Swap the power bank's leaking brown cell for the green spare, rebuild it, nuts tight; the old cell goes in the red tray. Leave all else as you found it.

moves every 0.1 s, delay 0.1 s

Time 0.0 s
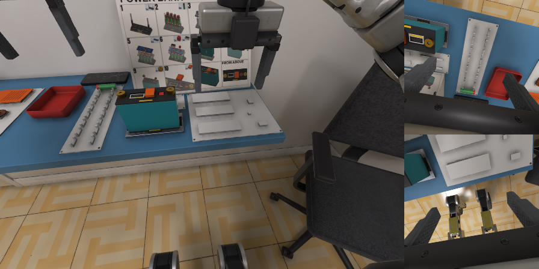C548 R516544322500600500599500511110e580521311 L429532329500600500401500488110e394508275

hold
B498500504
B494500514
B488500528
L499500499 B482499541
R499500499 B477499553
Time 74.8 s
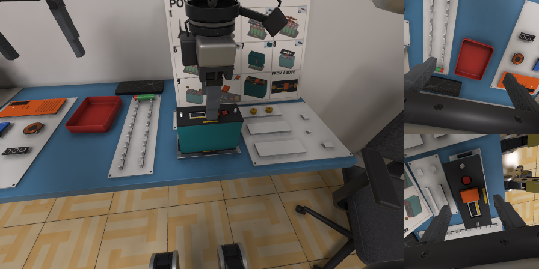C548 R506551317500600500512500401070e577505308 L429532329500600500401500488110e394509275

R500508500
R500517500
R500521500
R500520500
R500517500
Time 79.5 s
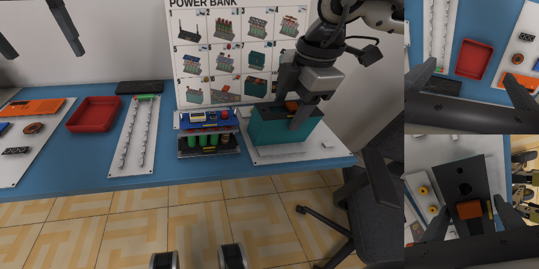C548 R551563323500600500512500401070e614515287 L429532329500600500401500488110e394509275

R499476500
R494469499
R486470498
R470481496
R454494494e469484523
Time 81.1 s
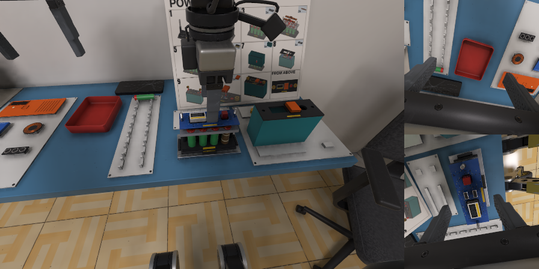C548 R506552317500600500512500401070e577501306 L429532329500600500401500488110e394509275

R500511500
R500521500
R500525500
R500524500
R500521500
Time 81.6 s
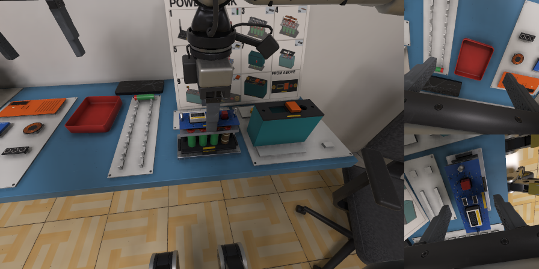C548 R506561317500600500512500401070e578505308 L429532329500600500401500488110e394509275

R501517500
R500509500500500501500
R500503500
hold
R500500500
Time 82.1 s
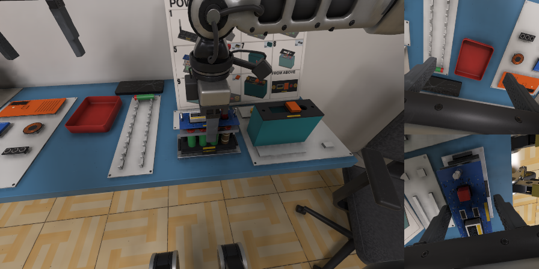C548 R506567317500600500512500401070e578508308 L429532329500600500401500488110e394509275

R500500500500500500460 L500500500500500500460
R500500500500500500460 L500500500500500500460
R500500500500500500460 L500500500500500500460
L500500500500500500460
L500500500500500500463
R500500500500500500490
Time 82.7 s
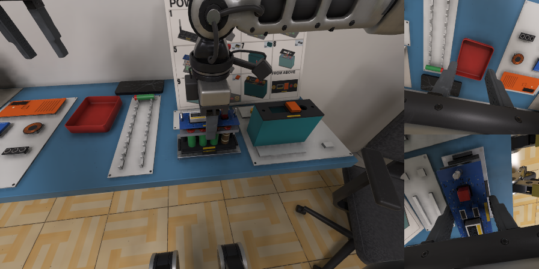C548 R506567317500600500512500401050e578508308 L429532329500600500401500488024e394509275

R500499500500500500490
R500494500500500500490
R500486500 L502500499500499500500
R500478500 L510501497502492498500e498495495
R500471500 L522503495505483496500e496489490
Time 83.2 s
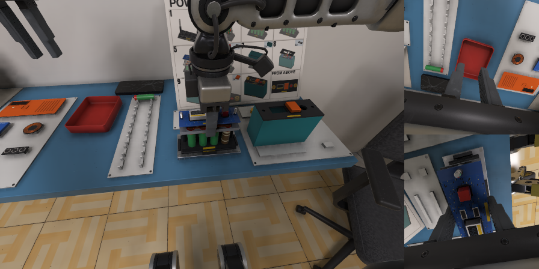C548 R507563317500600500512500401050e578505308 L430532329500600500401500486025e394508274

R502467501 L537506491507471492500e495490489
R506468501 L550508487507462488500e496493491
R520477502 L556509486507458485500
R534487504e529498488 L558508486506456483500
R546495506e539503484 L558508486504457481500e503500504
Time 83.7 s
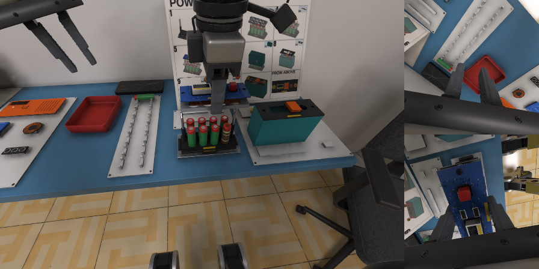C548 R512548317499600500512500401050e585501303 L453536324514598517429522433025e393504271

R553498507 L556508486503459480500
R556499506 L555507486502461478500
R555499506 L554506486501462477500
R550499506 L552507487499464476500
R545499505 L551506488498466475500
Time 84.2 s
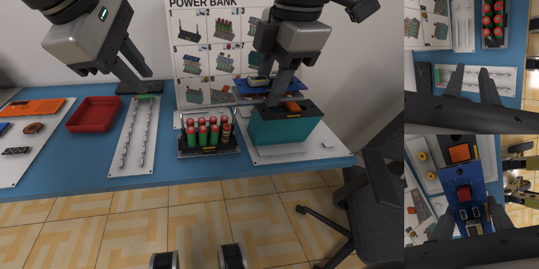C548 R540547321499600500512500401050e607507292 L483540316529588537504538408025e399501276

R538499504 L549506488498468475500
R527499503500500499500e514504486 L549508489497470474500e530489517
R518500503e508501491 L548511491495472473500e534500523
R509500502 L543519500495475475500e534517530
L537526509495480479500e532528530
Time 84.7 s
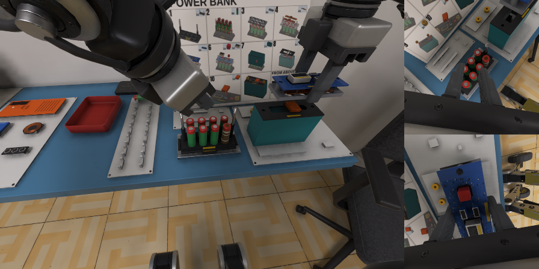C548 R556547323500600500512500401050e615510285 L509545311542574553565516426025e416500288

L525525512497487486500
L513519511499493492500
L505510506500497496500
hold
hold
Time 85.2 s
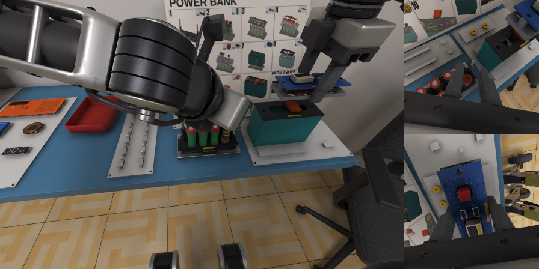C548 R556547323500600500512500401050e615510285 L518555316545568558579500438025e422508294

hold
L500500501
hold
L500505501
L499514501499499500500
L499520500
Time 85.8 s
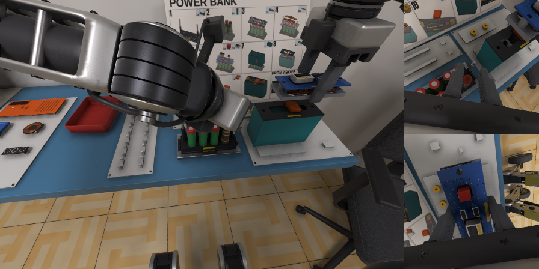C548 R556547323500600500512500401050e615510285 L518556316545568558579500438025e422510295

L499521500
L500515500
hold
hold
hold
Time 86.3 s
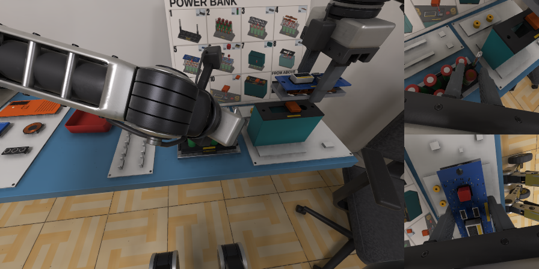C548 R556547323500600500512500401050e615510285 L518563316545568557579499439025e423514296

L500500500500500500475
hold
hold
hold
L500497500e500495499
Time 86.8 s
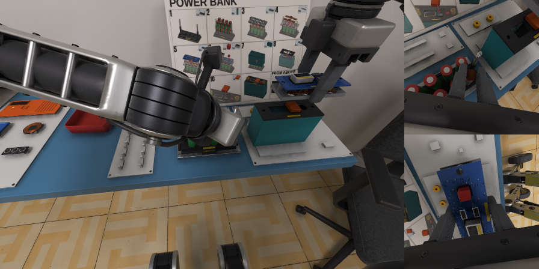C548 R556547323500600500512500401050e615510285 L518563316545568557579499439017e423514296

L500490500e500489497
L500481500
L500472500
L499464500
L499458500
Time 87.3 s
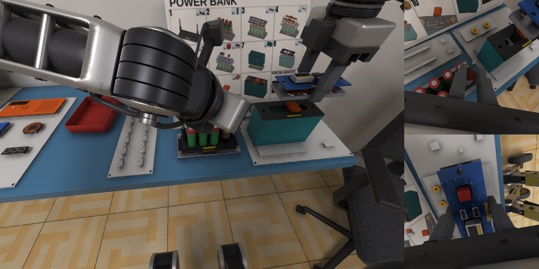C548 R556547323500600500512500401050e615510285 L518552316545568557579499439017e422507293

L496457501498498498500
L489460503494495495500e486485487
L477472507488489489500e473498486
L463489511480483483500e460516485
L452505514474478479500e451529481
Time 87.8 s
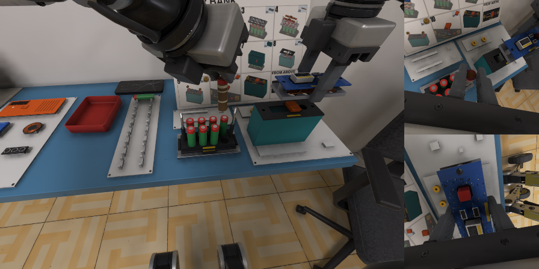C548 R556547323500600500512500401050e615510285 L508535319547571552586477454017e410504287

L446512515470474477500e451532475
L444515515468472478500e456531471
L444515516467472480500e463527470
L443515516467472482500e471521471
L443514516466471483500
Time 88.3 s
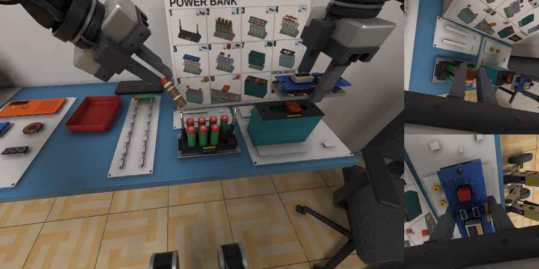C548 R556547323500600500512500401050e615510285 L478542327555576534573436524017e389519271

L443515516465471485500
L443515516464471487500
L443515515464471489500
L444515515464471491500
L445517516467473494500
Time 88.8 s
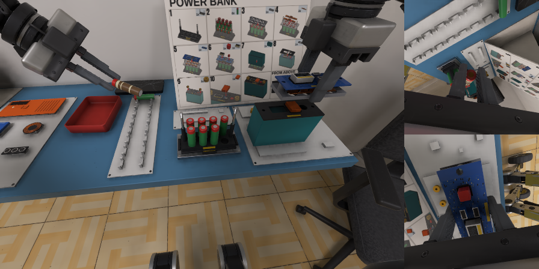C548 R556547323500600500512500401050e615510285 L447550335561578514526463589017e383525264

L446522516472477496500
L449527515478483497500
L453531513485488499500
L463529511491493500500
L474522508496497500500
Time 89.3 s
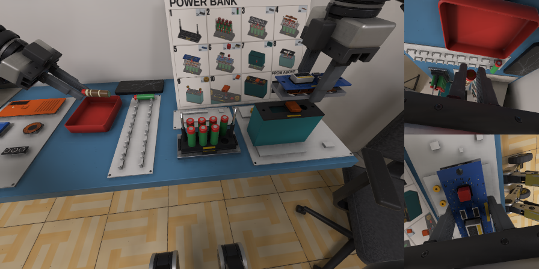C548 R556547323500600500512500401050e615510285 L422564342563577503496499600017e385529268

L486513505498499501500
L495505502
hold
L500499501501500500500
L500500500
